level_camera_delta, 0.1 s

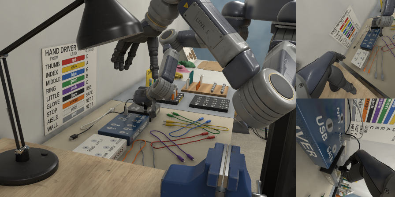R 15 433 1377, 24 58 78, -96 0 29, 2, tips 15 35 124, 16 59 125, 7 45 63, -10 43 57, -22 42 51. L -13 162 818, -5 100 -2, 69 2 -72, 96, tips 15 12 123, 21 -106 124, 4 -106 125, -13 -107 122, -28 -104 102. Base. Camera 500, 2 28 96, 100 -6 0

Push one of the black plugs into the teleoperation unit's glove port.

R501507501500500500498t505527488i506473487m500499501r499500499l500500500 L500500500 B500500500
